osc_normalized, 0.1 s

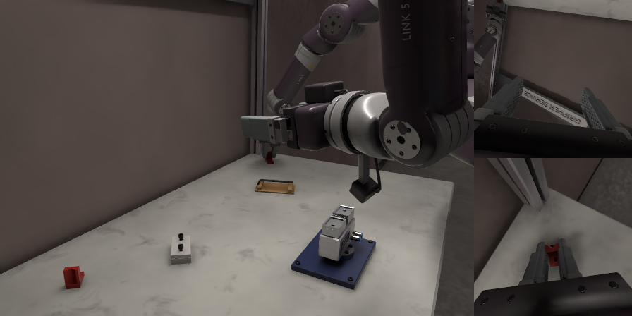R 538 -470 31, 25 -47 -85, -89 -47 0, 21. L 357 182 276, 76 -63 -13, 63 77 -10, 94. Base. Camera 238 702 378, 32 -90 -29, -94 -33 0

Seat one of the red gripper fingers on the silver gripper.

[0.003, -0.002, -0.002, 0.000, 0.000, 0.000, 1.00, 0.000, 0.000, 0.000, 0.000, 0.000, 0.000, -1.00, 0.000, 0.000, 0.000]
